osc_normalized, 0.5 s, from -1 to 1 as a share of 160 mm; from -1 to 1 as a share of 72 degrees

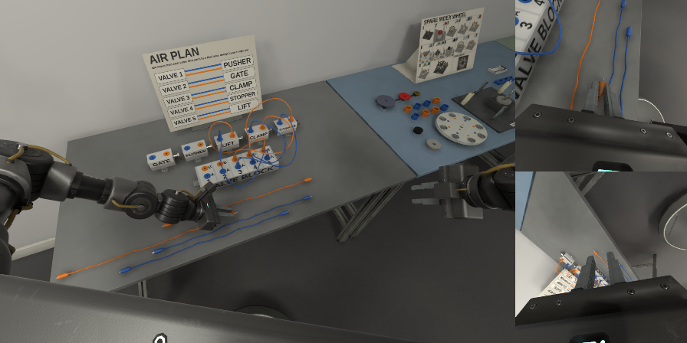R 472 -344 248, 41 28 -87, -89 -6 -45, 22. L 456 150 39, 34 -62 -71, -87 -49 0, 11. Base. Camera 124 10 748, 59 8 -81, 14 -99 0

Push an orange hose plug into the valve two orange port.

[0.000, 0.000, 0.000, 0.000, 0.000, 0.000, 0.59, 0.289, 0.131, 0.591, -0.178, 0.360, 0.381, 0.99, 0.000, 0.000, 0.000]
